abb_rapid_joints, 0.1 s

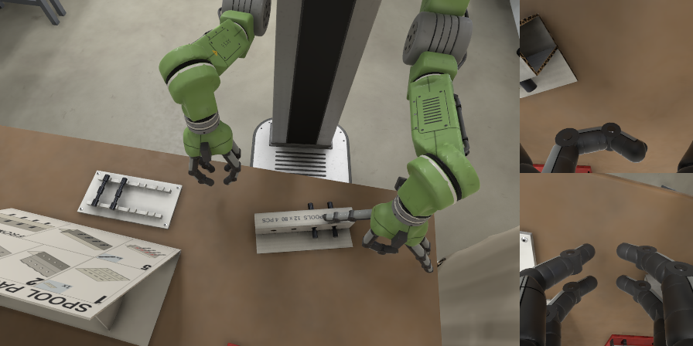R joints 12 -33 56 90 139 132 26, 425 -240 76, 19 8 -98, -12 99 6, 20, tips 19 -18 147, 18 18 147, -18 18 146, -18 -18 147. L joints -10 -7 57 50 148 110 51, 553 98 36, 16 -9 -98, 25 97 -4, 126, tips 18 99 131, 18 -111 121, -18 22 97, -18 103 128. Torso joints 745. Base. Camera 730 -121 692, -45 -4 -89, -7 100 -1
T_ROB_R: MoveAbsJ [11.8,-32.5,56.5,90.1,138.7,131.6,26.0], vmax, fine, tool0;
T_ROB_R: g_MoveTo 19.7;
T_ROB_R: Set_thumb [18.5,-17.9,146.6];
T_ROB_R: Set_index [18.4,17.8,146.7];
T_ROB_R: Set_middle [-18.4,17.7,146.5];
T_ROB_R: Set_ring [-18.4,-17.7,146.6];
T_ROB_L: MoveAbsJ [-10.2,-6.8,57.0,50.0,147.8,109.8,51.0], vmax, fine, tool0;
T_ROB_L: g_MoveTo 126.1;
T_ROB_L: Set_thumb [18.4,98.6,130.8];
T_ROB_L: Set_index [18.4,-110.7,120.7];
T_ROB_L: Set_middle [-18.4,21.7,97.4];
T_ROB_L: Set_ring [-18.4,103.5,127.9];
Set_torso [745.2];
Set_base [0.0,0.0,0.0];

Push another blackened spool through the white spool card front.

T_ROB_R: MoveAbsJ [18.1,-29.9,57.3,86.6,136.6,131.4,20.7], vmax, fine, tool0;
T_ROB_R: Set_thumb [18.5,-17.6,146.3];
T_ROB_R: Set_index [18.4,18.2,147.1];
T_ROB_R: Set_middle [-18.4,17.9,146.0];
T_ROB_R: Set_ring [-18.4,-18.1,147.1];
T_ROB_L: MoveAbsJ [-11.4,-7.2,56.5,50.1,145.8,108.4,52.2], vmax, fine, tool0;
T_ROB_L: Set_index [18.4,-94.2,136.2];
T_ROB_L: Set_middle [-18.4,21.5,97.0];
Set_base [0.0,-0.1,0.0];
